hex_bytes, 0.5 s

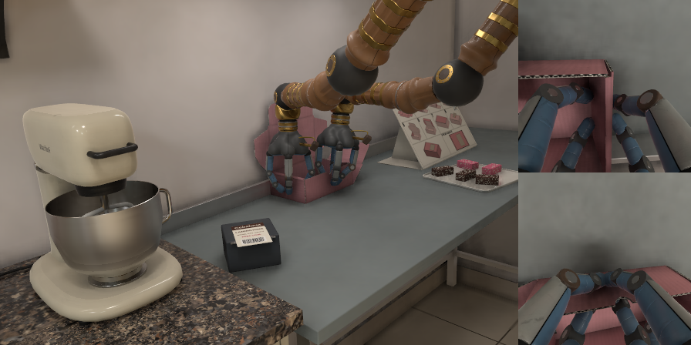R 202 450 1421, -17 98 -13, -98 -16 7, 2, tips 0 -9 177, 9 0 178, -1 12 177, -13 1 178. L 57 450 1387, -5 100 -4, -6 -5 -100, 36, tips 0 21 179, 35 -1 179, 0 -35 179, -23 0 179. Base. Camera 1351, -2 27 96, 100 8 0

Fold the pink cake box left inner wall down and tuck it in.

800800800800800800FFF8008008008008008008008008008008008007FA7FF8A075574B7FED11800819809800800800800800800861800806800800800
